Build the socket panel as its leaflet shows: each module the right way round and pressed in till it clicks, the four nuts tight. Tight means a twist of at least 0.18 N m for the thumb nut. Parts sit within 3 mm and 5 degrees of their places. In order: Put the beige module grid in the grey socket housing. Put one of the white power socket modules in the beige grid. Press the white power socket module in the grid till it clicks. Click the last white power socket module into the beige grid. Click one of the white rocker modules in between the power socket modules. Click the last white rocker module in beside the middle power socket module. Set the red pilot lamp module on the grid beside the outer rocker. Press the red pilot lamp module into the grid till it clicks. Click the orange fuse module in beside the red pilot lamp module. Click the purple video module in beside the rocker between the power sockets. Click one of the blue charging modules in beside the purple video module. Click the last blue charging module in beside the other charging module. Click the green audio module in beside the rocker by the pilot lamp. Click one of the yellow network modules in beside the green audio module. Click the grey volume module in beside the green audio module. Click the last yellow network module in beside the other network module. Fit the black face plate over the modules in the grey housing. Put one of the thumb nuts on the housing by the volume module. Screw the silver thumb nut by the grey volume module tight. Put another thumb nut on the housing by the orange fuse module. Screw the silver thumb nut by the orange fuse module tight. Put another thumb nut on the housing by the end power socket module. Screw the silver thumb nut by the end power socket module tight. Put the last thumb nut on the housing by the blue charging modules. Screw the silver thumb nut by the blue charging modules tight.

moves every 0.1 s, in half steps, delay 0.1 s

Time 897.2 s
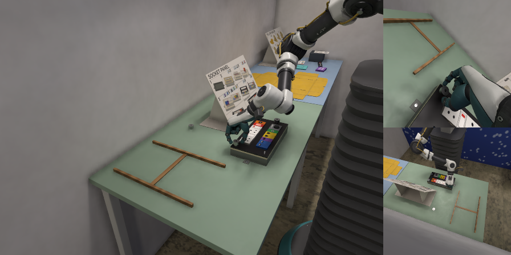C529 R537634460500600500407500536014t506526624i525566626m507544569r490541563l479541556e601558515

Rt505512499i497488497
Rt511515498i492485495
Rt513509499i493487496
hold
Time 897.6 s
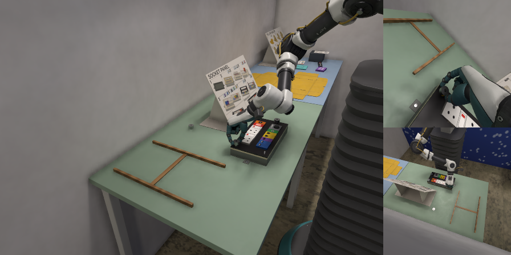C529 R537634460500600500407500536001t502536624i529559625m507544569r490541563l479541556e601558515

Rt512509498i494488495
Rt511510497i493487495
Rt512510496i493487494
Rt512512496i494486494
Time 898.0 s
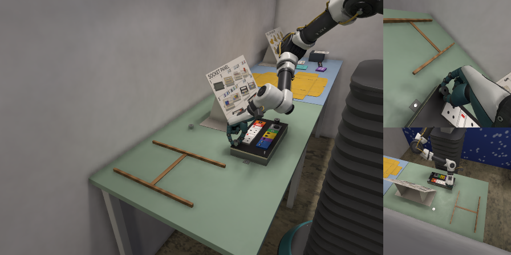C529 R537634460500600500407500536004t506533625i526561626m507544569r490541563l479541556e601558515

Rt511513495i495486494
Rt510515495i496485495
hold
Rt502499500i497500500
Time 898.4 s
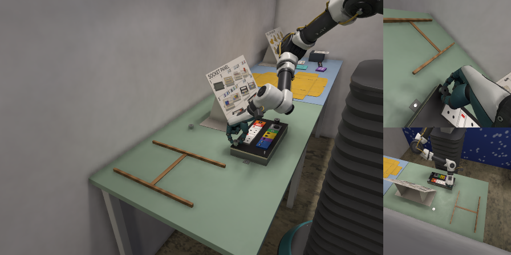C529 R537634460500600500407500536009t513530624i518563626m507544569r490541563l479541556e601558515

Rt501497500i498503500
Rt501495499i499504499
Rt498497499i502503499
Rt492499500i507501500
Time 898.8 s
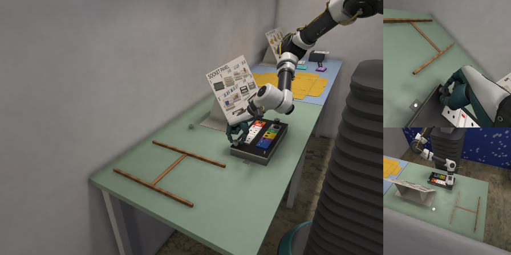C529 R537634460500600500407500536013t515527624i515566626m507544569r490541563l479541556e601558515

Rt487503500i512497500
Rt486507500i513493500
Rt492508500i508492500
Rt501511500i500490499
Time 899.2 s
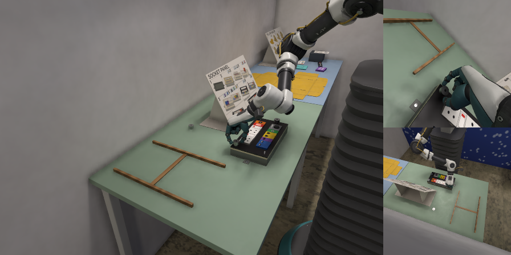C529 R537634460500600500407500536011t503528624i527564625m507544569r490541563l479541556e601558515

Rt509514499i494487497
Rt512514498i492485495
Rt512508499i493488496
Rt512508498
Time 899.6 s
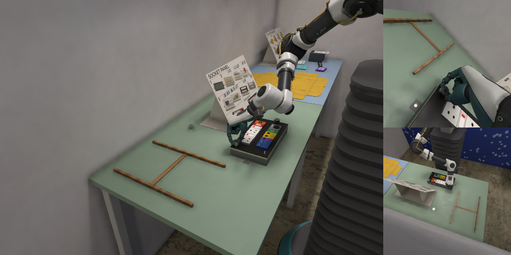C529 R537634460500600500407500536000t503536624i528558626m507544569r490541563l479541556e601558515

Rt513508498i494488495
Rt512510497i494488494
Rt512511496i493487494
Rt512513495
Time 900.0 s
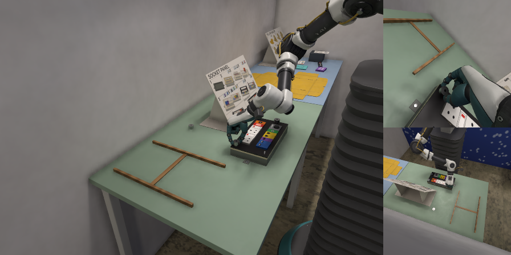C529 R537634460500600500407500536005t506533625i525560626m507544569r490541563l479541556e601558515

Rt511514495i495486494
Rt510515495i497485495
hold
Rt502499500i499502500
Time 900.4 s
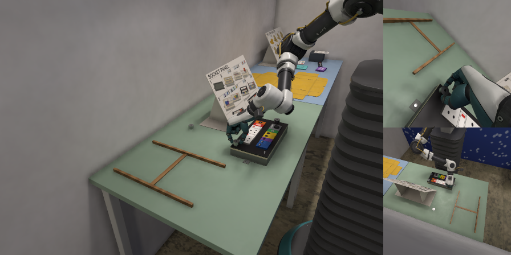C529 R537634460500600500407500536009t514529625i516563625m507544569r490541563l479541556e601558515

Rt500496500i500505500
Rt499496500i501504500
Rt494498500i505502500
Rt489502500i511498500
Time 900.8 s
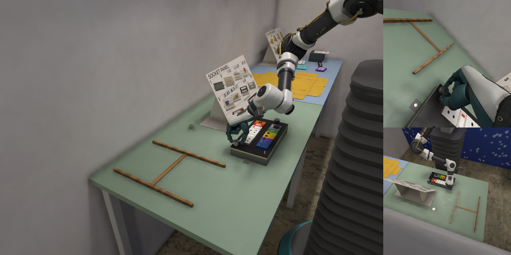C529 R537634460500600500407500536015t515526625i515567626m507544569r490541563l479541556e601558515

Rt486506500i514495500
Rt489508499i510493499
Rt497509499i503491499
Rt506512499i495488497
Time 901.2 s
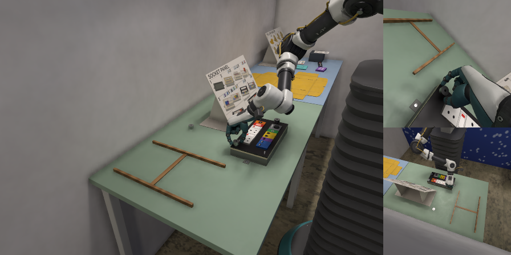C529 R537634460500600500407500536009t501530625i530563626m507544569r490541563l479541556e601558515

Rt511514498i492485496
Rt513509499i493488496
hold
Rt513509498
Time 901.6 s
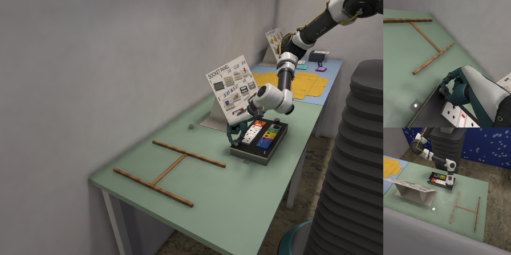C529 R537634460500600500407500536001t503535624i528559626m507544569r490541563l479541556e601558515

Ri494488495
Rt513511496i493488494
Rt513512496i493487494
Rt513513495i495486494
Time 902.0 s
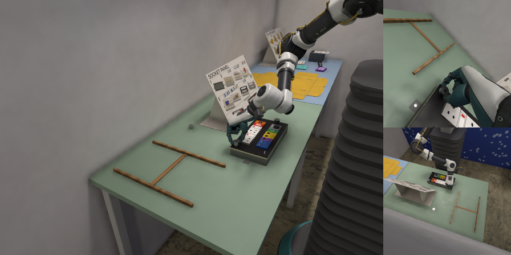C529 R537634460500600500407500536005t506532624i524561626m507544569r490541563l479541556e601557515

Rt511515495i496485495
R501498496
Rt503499500i497501500
Rt501496500i499503500
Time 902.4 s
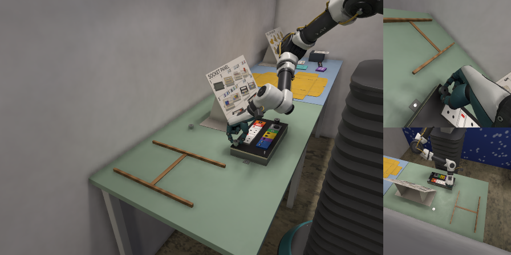C529 R537634460500600500407500536009t514530624i516563626m507544569r490541563l479541556e601558515

Rt500495500i500505500
Rt497497500i503503500
Rt492500500i509500500
Rt487504500i513496500
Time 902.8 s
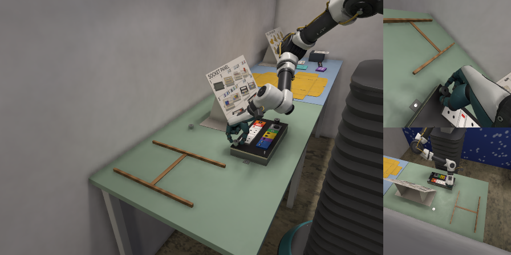C529 R537634460500600500407500536016t514525624i516567626m507544569r490541563l479541556e601558515

Rt487507500i513493500
Rt493508499i506492499
Rt503511499i498489498
Rt510514498i493486496
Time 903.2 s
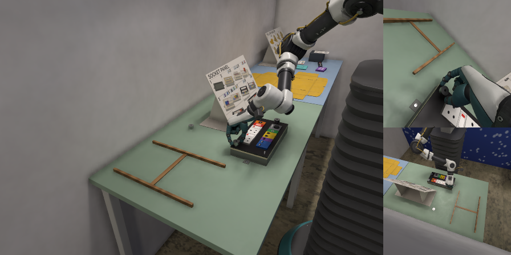C529 R537634460500600500407500536007t500531624i531561626m507544569r490541563l479541556e601558515

Rt511514498i492484495
Rt512508499i493488496
R503498497i493488495
Rt512508498
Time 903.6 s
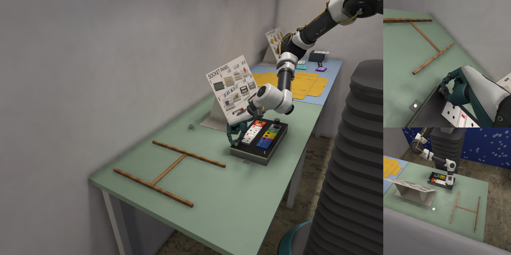C529 R536634460500600500407500536001t503536624i528559626m507544569r490541563l479541556e601558515

Rt512509497i494487494
Rt512510496i494486494
Rt512511496
Rt511513495i496485494
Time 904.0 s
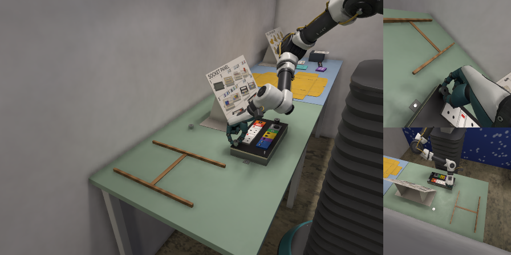C529 R537634460500600500407500536005t508533624i522562626m507544569r490541563l479541556e601558515

Rt510514495
Ri499484495
Rt503496500i498502500
Rt502493500i499505500
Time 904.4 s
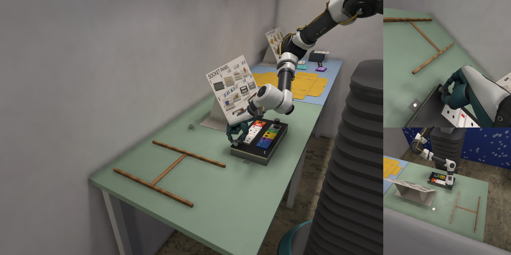C529 R537634460500600500407500536008t514531624i516563626m507544569r490541563l479541556e601558515

Rt500494500i501504500
Rt494497500i506502500
Rt488503500i512497500
Rt485506500i513494500
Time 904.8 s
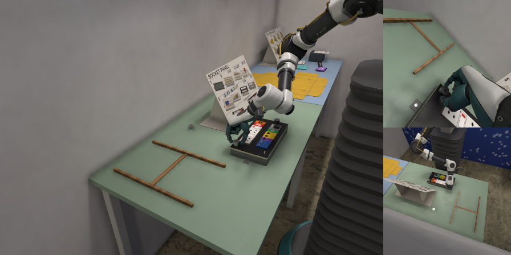C529 R537634460500600500407500536016t514525624i517567626m507544569r490541563l479541556e601558515

Rt490508500i509492499
Rt499510500i501491499
Rt508513499i495487497
Rt512515498i492484495
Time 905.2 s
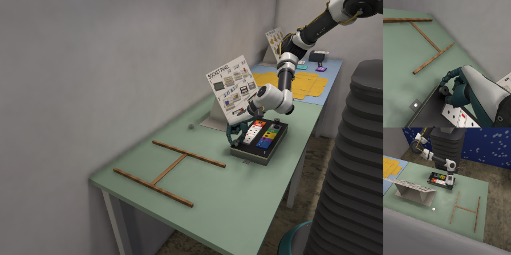C529 R537634460500600500407500536005t500533624i531560625m507544569r490541563l479541556e601558515

Rt512508499i493487496
Ri493488495
Rt512508498
Rt512510497i493487494
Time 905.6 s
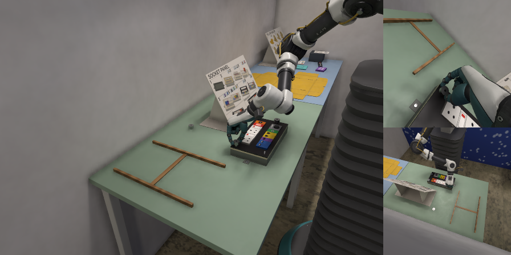C529 R537634460500600500407500536003t505534625i528560626m507544569r490541563l479541556e601558515

Rt512511496
Rt512512495i494486494
Ri495485494
Rt510515495i496485494
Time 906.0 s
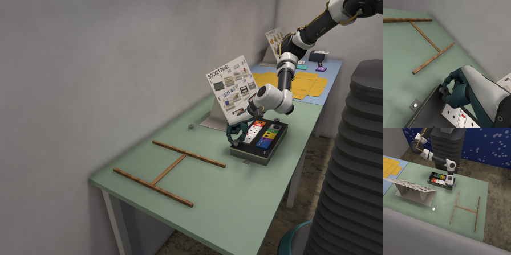C529 R537634460500600500407500536007t510531624i522562626m507544569r490541563l479541556e601558515

Ri498484495
Rt501498500i497501500
Rt500495500i498504500
Ri499504500
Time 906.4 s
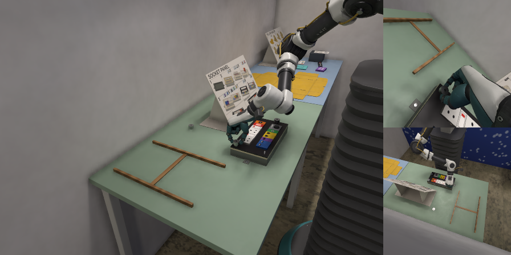C529 R537634460500600500407500536010t516529624i516564626m507544569r490541563l479541556e601558515

Rt496497500i504502500
Rt490501500i510499500
Rt486505500i514495500
Rt487507499i512493499
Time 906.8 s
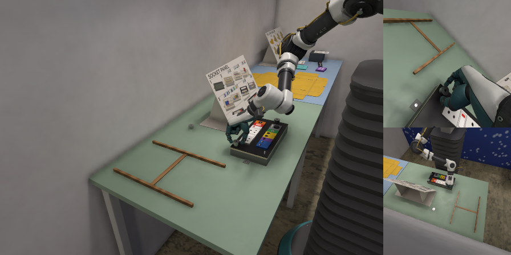C529 R537634460500600500407500536015t511525625i520567626m507544569r490541563l479541556e601558515

Rt495509499i505492499
Rt505512499i497489497
Rt511514499i492485496
Rt513509499i493488496
